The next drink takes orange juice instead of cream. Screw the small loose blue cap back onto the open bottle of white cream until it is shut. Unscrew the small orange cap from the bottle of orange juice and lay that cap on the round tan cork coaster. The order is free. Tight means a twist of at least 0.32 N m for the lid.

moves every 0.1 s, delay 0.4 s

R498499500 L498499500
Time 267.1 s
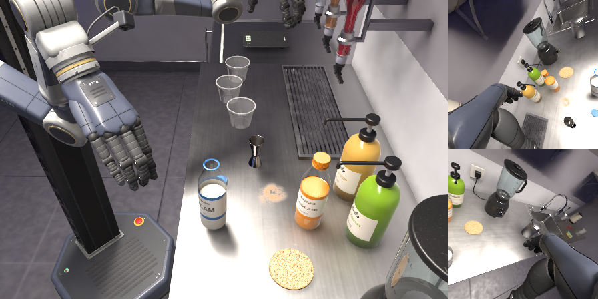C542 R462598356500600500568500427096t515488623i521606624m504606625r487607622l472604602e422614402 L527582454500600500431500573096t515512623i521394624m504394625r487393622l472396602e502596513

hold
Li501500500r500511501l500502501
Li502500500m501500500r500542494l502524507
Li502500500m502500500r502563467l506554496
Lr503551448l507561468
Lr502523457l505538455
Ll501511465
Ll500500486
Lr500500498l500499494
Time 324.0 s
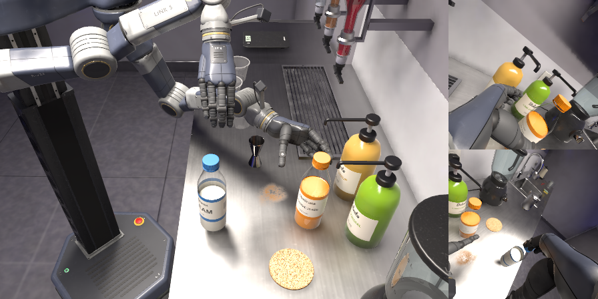C542 R501618417499600501505501400096t516490623i521604625m504604625r487605622l472602604e427596438 L549651407514526404401500486096t515513623i521394624m504394626r488396622l473403606e461670499

Rm502502500r503442454l507440479
Ri501501500r503464452l505453453
Rr502491467l503481456
Rl500499479
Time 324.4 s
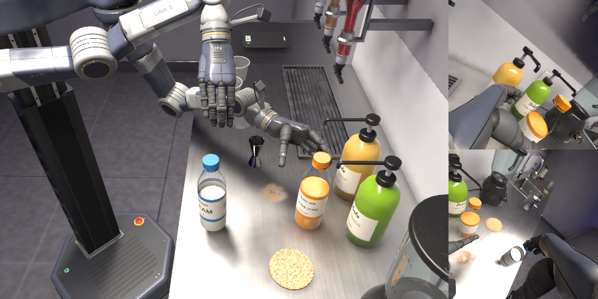C542 R501618417499600501505501400096t515489623i522604625m504604625r487597622l473599605e427596438 L549651407514526404401500486096t515512623i521394624m504394626r487393622l472396602e461670499

Rr500500495l500501493
Rr500500498l500501497
Rl500500498
Rt500512501i501493500m500492500l500500499 L499500496t500498501i500504502r500503500l500502501
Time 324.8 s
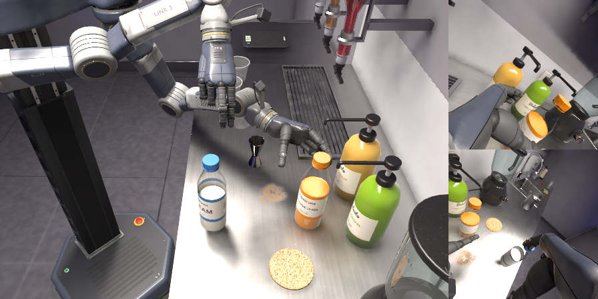C542 R501618417499600501505501400096t515488623i523605625m506606625r490540571l479538567e427596438 L549651407514526404401500486096t515512623i521394624m504394626r487393622l472396602e461670499

Rt500516501i501488500m500487500 L500502488t500493502i500506502m500501500
Rt500514501i500488500m500488500 L501504478t500498500i500503501m500500499
Rt500512500i500489500m500488500 L502506469t500499500i500499500m500502500
Rt500506500i500494500m500488500 L503508464
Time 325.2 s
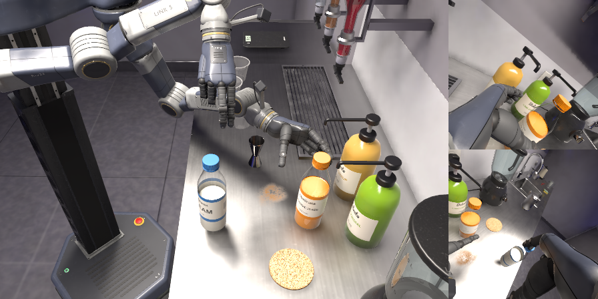C542 R501618417499600501505501400096t515488623i523604625m506606625r490540566l479539560e427596438 L549651407514526404401500486096t515512623i521394624m504394626r487393622l472396602e461670499

Rt500506500i500495500m500494500 L504508464e515494479
Rt500504500i500495500m500495500 L503506469t499501500e513494481
Rt501507500i500496500r500500499 L501504478t500501500e508496484
Rt500501500r500500499 L500502487e504497489
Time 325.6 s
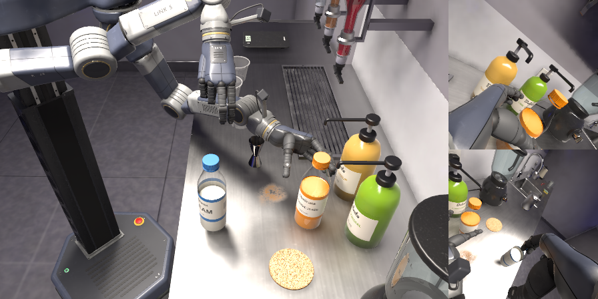C542 R501618417500600501505501400071t515505625i524590625m506592625r490540566l478539560e427596438 L550653398513526404401500486096t515509624i521398625m504395625r487396622l472398603e465669494

Rt500507500i500496500m500496500l501500499 L499501494e502498495
Rt500498500i500499500m500499500r500500501l501500500
hold
Li499501500
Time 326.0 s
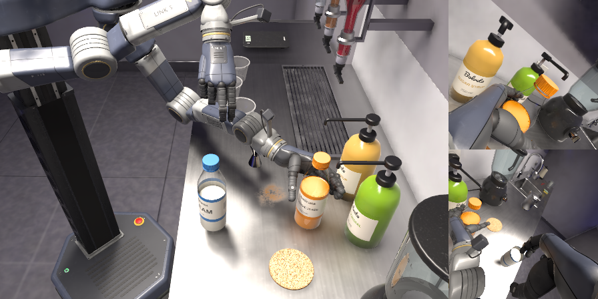C542 R501618417499600501505501400056t515512624i524583625m506583625r490540566l478539560e427596438 L552656384513526404401500486096t515510624i521396625m504396626r487396622l472398603e469667486

Lt500493501i499500500m500507500r500507500l500503502
Lt500488501m500511500r500512500l500506503
Lt500488500m500511500r500512500
Lt500491499i501500500m500511499r500512500l501508503
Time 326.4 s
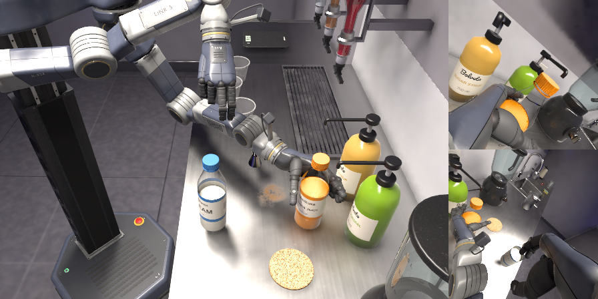C542 R501618417499600501505501400053t515513624i524581625m506581625r490540566l479539560e427596438 L552657383514526404401500486096t515510624i521396625m504396626r487396622l472398603e470666485

Lt500491499m500512499r500512500l501507503
Lt500487500m499512500r500512500l500514503
Lt500486500m499512500r500512500l500516501
Lt500488500m500512500r500512500l500503501
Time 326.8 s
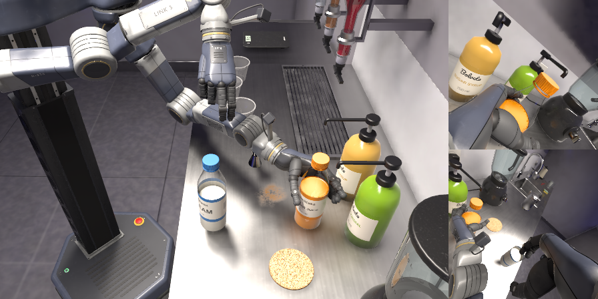C542 R501618417499600501505501400055t515512624i524581625m506582625r490540566l479539560e427596438 L552657383514526404401500486083t515499625i520396625m504406626r487407622l472403606e470666485

Lt500499500i500501500m500499500r500491500l500494500
Lt500487498i499508502m500499499
Lt501476495i499513503m500501499l501501500
Lt502471493i499512503m500506499l501503501
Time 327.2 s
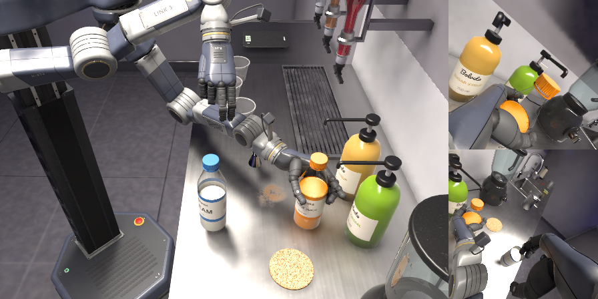C542 R501618417499600501505501400055t515512624i524581625m506582625r490540566l479539560e427596438 L552657383514526404401500486061t515486624i521397625m504421625r487422622l472417610e470666485

Lt502471493i500512502m500507499r500504500l501504501
Lt501474494i500514502l500504501
hold
Lt500477494m500504499r500502500l500506501
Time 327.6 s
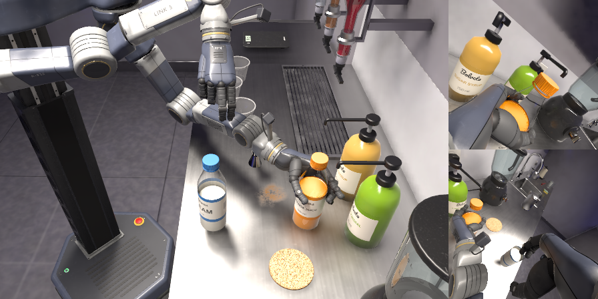C542 R501618417499600501505501400055t515512624i524581625m506582625r490540566l479539560e427596438 L552657383514526404401500486054t516482624i521402627m504424624r487414622l472411609e470666485

Li501509501r500499500
hold
hold
L500499501m500505499r500501500l500506501
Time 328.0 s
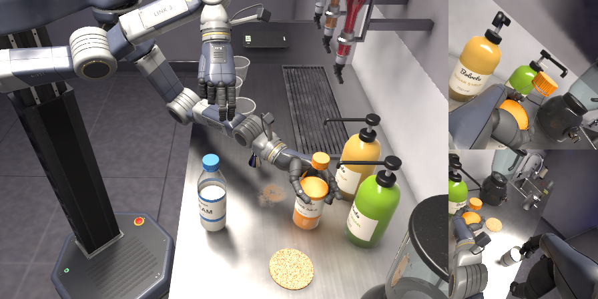C542 R501618417499600501505501400055t515512624i524581625m506582625r490540566l479539560e427596438 L552657383514526404401500486045t516477623i520406627m504428624r487417622l472412609e470666485

hold
hold
Lt499479495r500499500
hold
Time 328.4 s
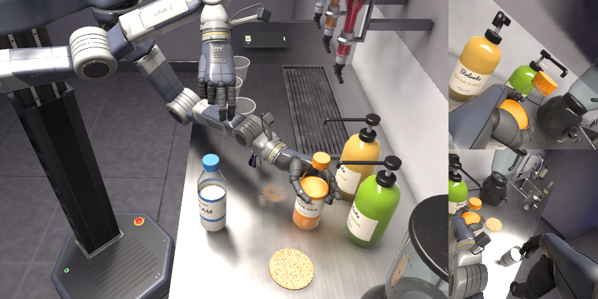C542 R501618417499600501505501400055t515512624i524581625m506582625r490540566l479539560e427596438 L552657383514526404401500486043t517476622i521408627m504428624r487417622l472413609e470666485

L498498501
L497493502501501499500i501507501r500501500
L495488504500502499500
L489482513500505499500
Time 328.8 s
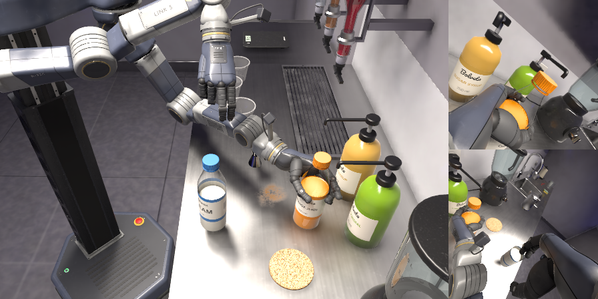C542 R501618417500600501505501400055t515512624i524581625m506582625r490540566l479539560e427596438 L552657383514526404401500486043t517476622i521408627m504428624r487418622l472414609e470666485

L481481523500507500500i501506501m501504498r500499500
L477483530500508500500
L475485531501508500500e493500532
L474486531501508500500t500480496r500501500l501506501e490501531
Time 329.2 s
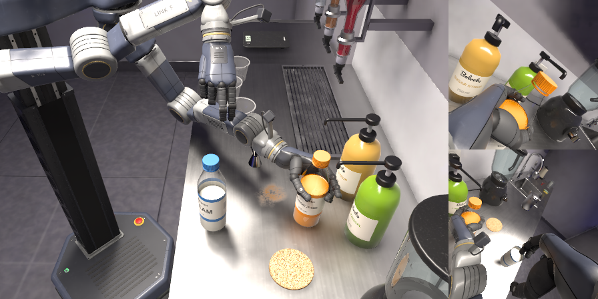C542 R501618417499600501505501400055t515512624i524581625m506582625r490540566l479539560e427596438 L552655384513526404401501487042t516476622i521408627m504428624r487418622l472414609e470666486

L472486530500508500500e486502527
L469488527500508500500e481504522
L466491525500507499500r500499500e476506516
L462496520500507499500
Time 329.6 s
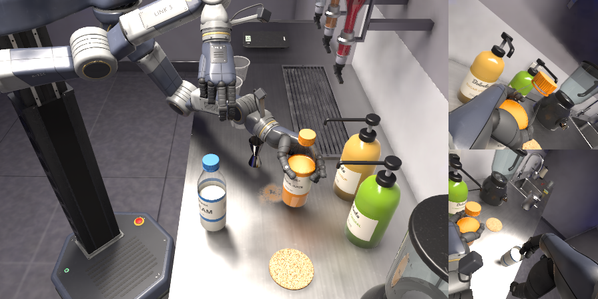C542 R501618417499600501505501400055t515512624i524581625m506582625r490540566l479539560e427596438 L543649396503526404400500497042t515475622i521408627m504428624r487417622l472413609e468667499

L460501514500507500500
L458505507501506500500r500501500
L458508503501505500500
L460510500500505500500e442512453
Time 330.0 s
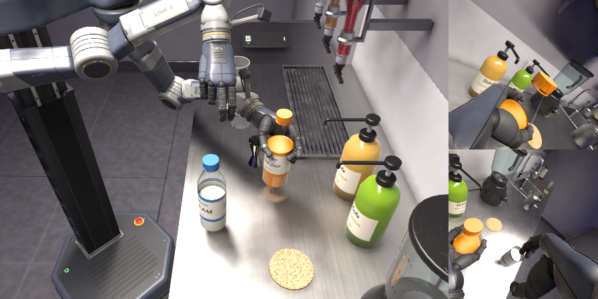C542 R501618417499600501505501400055t515512624i524581625m506582625r490540566l479539560e427596438 L531645408493526404400501508042t515475623i521408627m504428624r487418622l472414609e458669508

L463510498500505500500i501506501r500499500e441504441
L468510497e454497454
L477508498500502500500e469495475
L486505499501502500500t500481496r500501500l501506501
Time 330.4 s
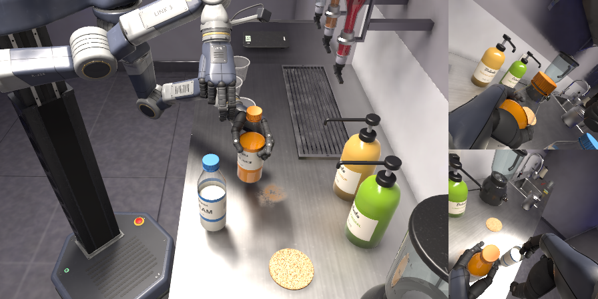C542 R501618417499600501505501400055t515512624i524581625m506582625r490540566l479539560e427596438 L514647413485526405401501515042t515475623i521408627m504428624r487418622l472414609e438675502

hold
hold
Lr500499500
hold
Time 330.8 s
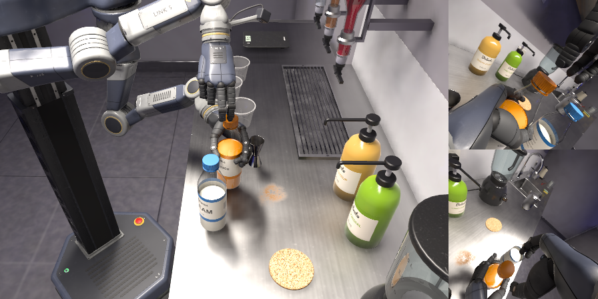C542 R501618417499600501505501400055t515512624i524581625m506582625r490540566l479539560e427596438 L501652412481525405402500519042t515475623i521407627m504428624r487417622l472414609e417675482

L497499500
R497502500 Li500505501r500501500
R499507500
R501513500
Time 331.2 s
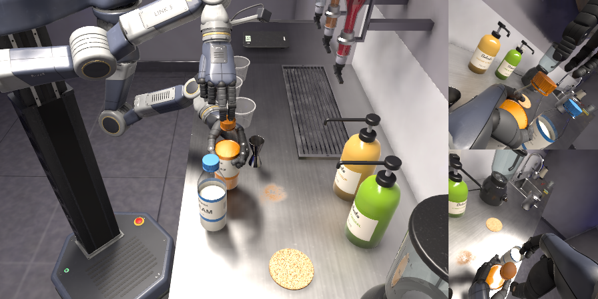C542 R501618417499600501505501400055t515512624i524581625m506582625r490540566l479539560e427596438 L500652412481526405402500520043t515475623i521407627m504428624r487418622l472414609e416675482

R502517500 Lr500499500
R501518500
R499514500
R498509500 Lr500501500
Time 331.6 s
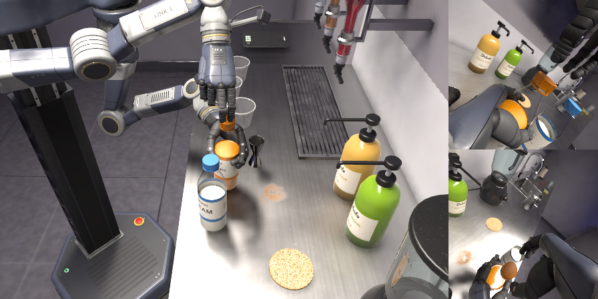C542 R501620417500600501505501400055t515512624i524581625m506582625r490540566l479539560e427597438 L500652412480526405402500520043t515475623i521407627m504428624r487418622l472414609e416675481

hold
hold
Li501506501r500499500
hold
